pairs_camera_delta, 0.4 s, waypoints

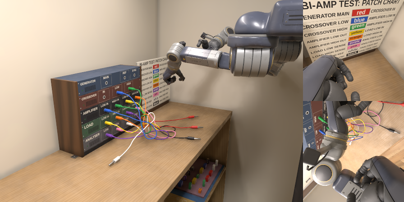R 199 -231 1086, -63 -3 -77, -28 94 20, 12, tips 17 28 107, 17 66 108, 7 44 74, -10 41 66, -21 39 59. L 142 -104 1288, 54 59 60, 74 0 -67, 11, tips 17 -28 106, 17 -66 108, 6 -43 74, -10 -40 66, -22 -40 59. Base. Camera 1311, -1 -96 -28

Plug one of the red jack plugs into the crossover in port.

R: position x=+0 y=-1 z=+0 rotation rx=-0.1 ry=+0.0 rz=+0.0 grip=+1 thumb thumb_x=+0 thumb_y=+0 thumb_z=-1 index index_x=+0 index_y=+0 index_z=+0 middle middle_x=+0 middle_y=+0 middle_z=+0 ring ring_x=+0 ring_y=+0 ring_z=+0 little little_x=+0 little_y=+0 little_z=+0 | L: position x=+28 y=+110 z=+54 rotation rx=+0.6 ry=+16.8 rz=+18.1 grip=-1 thumb thumb_x=-1 thumb_y=+0 thumb_z=+0 index index_x=+0 index_y=+0 index_z=+0 middle middle_x=+0 middle_y=+0 middle_z=+0 ring ring_x=+0 ring_y=+0 ring_z=+0 little little_x=+0 little_y=+0 little_z=-1
